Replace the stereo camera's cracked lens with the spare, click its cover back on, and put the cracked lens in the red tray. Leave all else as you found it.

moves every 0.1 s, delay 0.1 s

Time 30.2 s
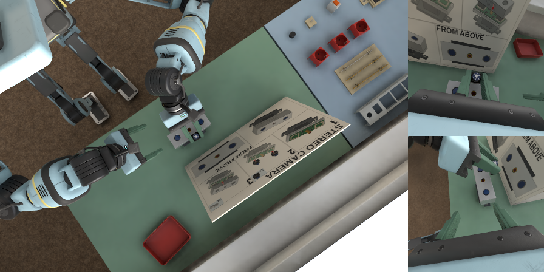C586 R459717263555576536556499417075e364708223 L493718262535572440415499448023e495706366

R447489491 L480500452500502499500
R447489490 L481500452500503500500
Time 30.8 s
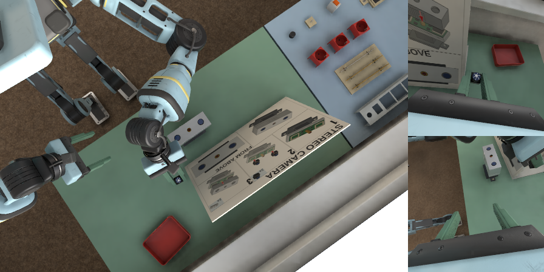C586 R424709258555576536556499417075e336709212 L481720230533572439412499452023e487707334

R466494494 L486507451499503500500
R480496497 L487508451
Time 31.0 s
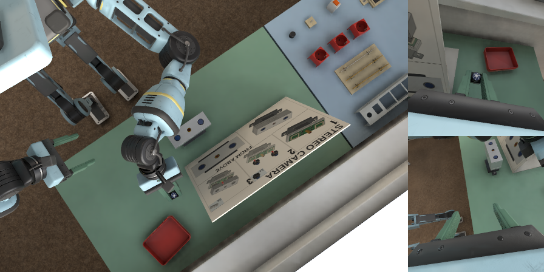C586 R414707256555576536556499417075e327708210 L477721219532572438411499454023e482706325

R491498499 L488508451500502500500
L488507451500503500500
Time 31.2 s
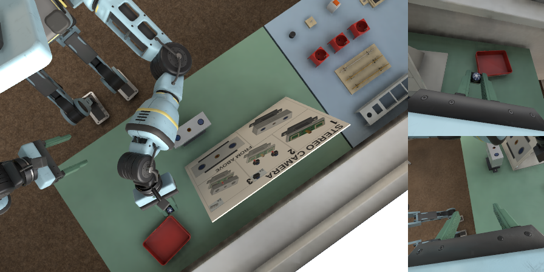C586 R411707256554576536556499417075e322708209 L474723208531572438411499455023e476704316

L489507454
L491506460499502500500
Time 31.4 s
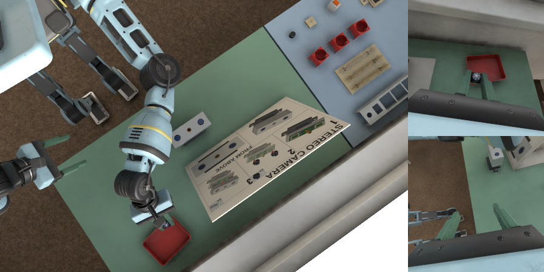C586 R410707256554576536556500417075e322708209 L471724197529572438410500457023e469701307

L493503472
L496501484
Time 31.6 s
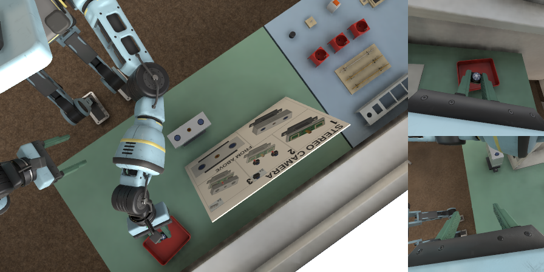C586 R410707256554576536556500417075e322708209 L469725189529572437409500458023e461698300

L499500493
hold
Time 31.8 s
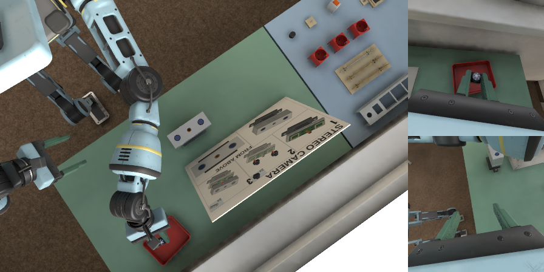C586 R410707256554576536556500417075e322708209 L468726186529572437409500458023e457696297

hold
L503505497
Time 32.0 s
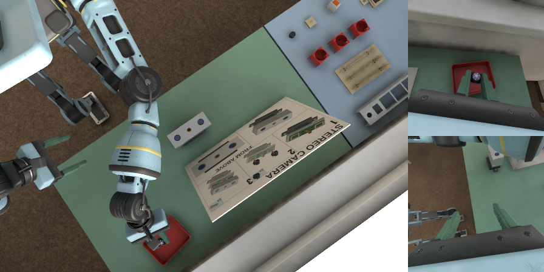C586 R410707256554576536556500417075e322708209 L468725186529572437409499458023e456696297

L504512494
L504521493
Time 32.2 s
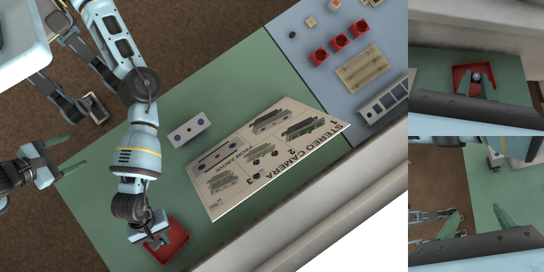C586 R410707256554576536556500417075e322708209 L469727185529572437409499458023e456696297

L503529495
L502528498
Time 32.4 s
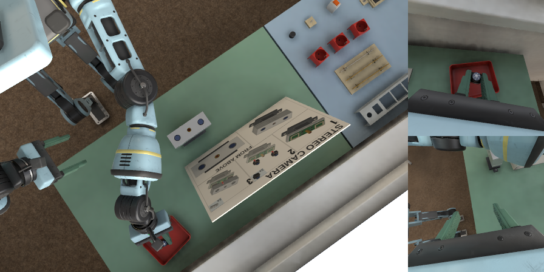C586 R410707256554576536556500417075e322708209 L470732184528572437409499458023e453696295

L501523500
L500517500
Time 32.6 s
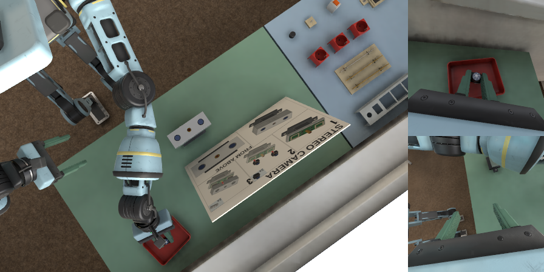C586 R410707256554576536556500417075e322708209 L470738183529572437409499458023e451698295

L499514500
L500508500
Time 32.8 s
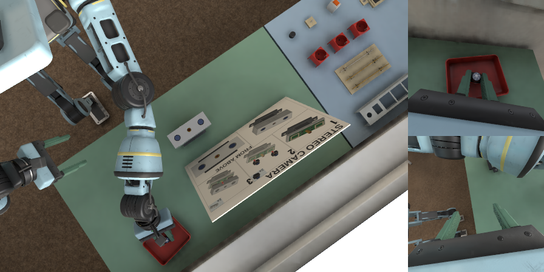C586 R410707256554576536556500417075e322708209 L470742183529572437409499458023e450700295

L500505500
hold
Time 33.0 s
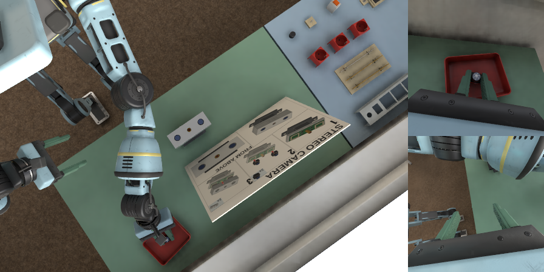C586 R410707256554576536556500417075e322708209 L470743183529572437409499458023e450701295

hold
L500501500500500500517
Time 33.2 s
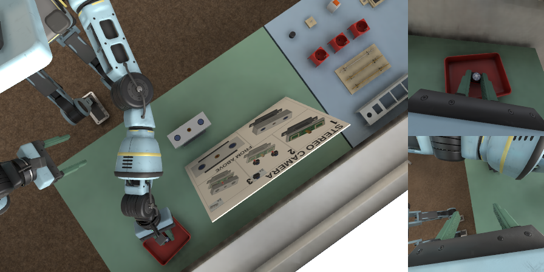C586 R410707256554576536556500417075e322708209 L470744183529572436409499458023e449701295

hold
hold
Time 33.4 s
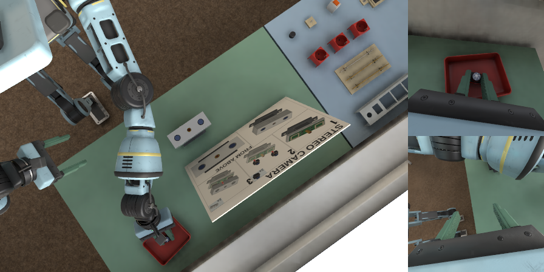C586 R410707256554576536556500417075e322708209 L470744183529572436409500458031e450701295

hold
L500498500
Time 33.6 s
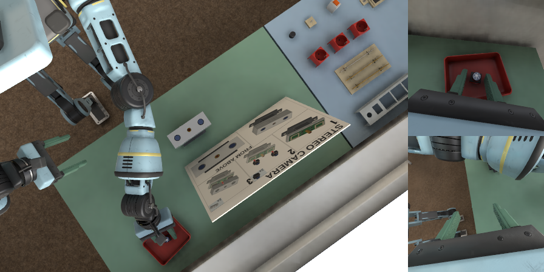C586 R410707256554576536556500417075e322708209 L470744183529572436409499458040e449701295

L500493500
L500487501
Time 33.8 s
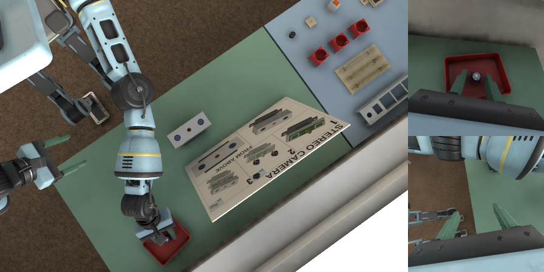C586 R410707256554576536556500417075e322708209 L470743183529572437409499458040e450701295

L498481504
L497477509
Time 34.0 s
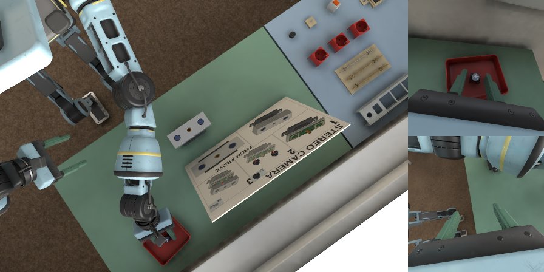C586 R410707256554576536556500417075e322708209 L470740184529572437409499458040e451700295

L493476519
L490477528
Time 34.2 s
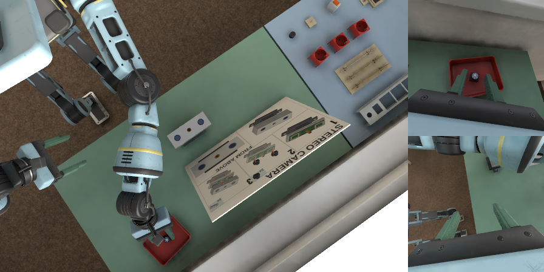C586 R410707256554576536556500417075e322708209 L469734187529572436409499458040e454700297

L488478534
L486477538
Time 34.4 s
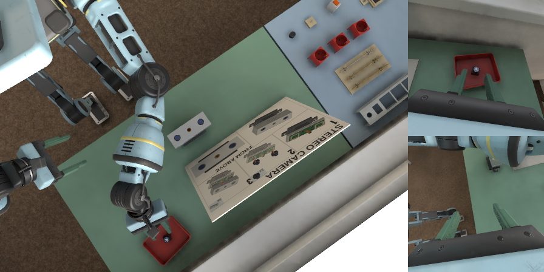C586 R410707256554576536556500417075e322708209 L466729193529571436409499458040e461702302

L486479536
L488482532
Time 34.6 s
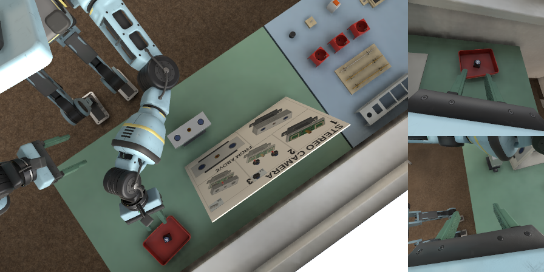C586 R410707256554576536556500417075e322708209 L463724202529571436409499458040e467704307

L492487524
L495492515
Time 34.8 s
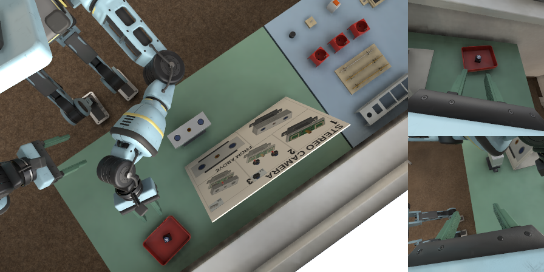C586 R410707256554576536556500417075e322708209 L461720209529571436409499458040e471705311

L497497507
hold
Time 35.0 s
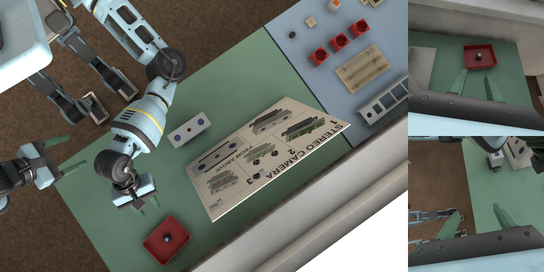C586 R410707256554576536556500417075e322708209 L460719211529571436409499458040e473705313

L500500500
hold
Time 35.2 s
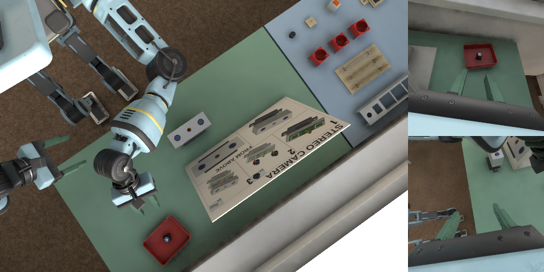C586 R410707256554576536556500417075e322708209 L460719211529572436409499458040e473705313

hold
hold
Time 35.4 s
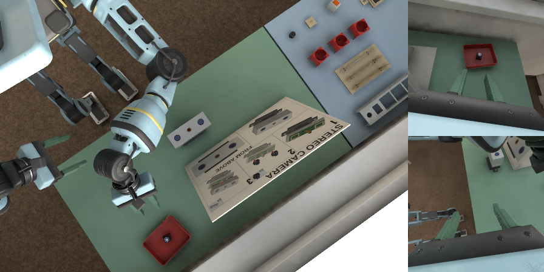C586 R410707256554576536556500417075e322708209 L460719211529572436409499458040e473705313

hold
hold
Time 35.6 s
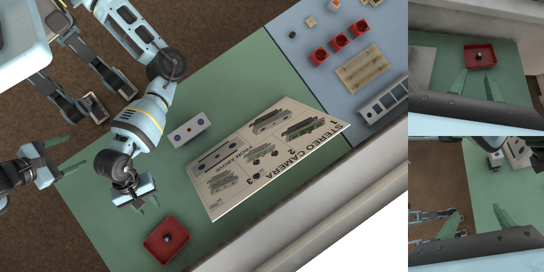C586 R410707256554576536556500417075e322708209 L460719211529572436409499458040e473705313

hold
hold
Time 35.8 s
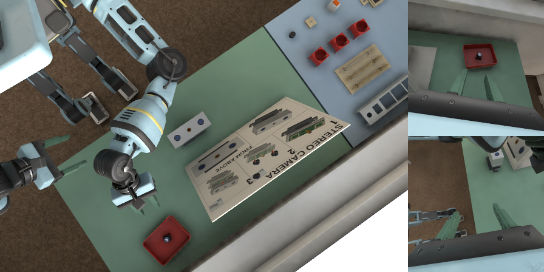C586 R410707256554576536556500417075e322708209 L460719211529572436409499458040e473705313

done
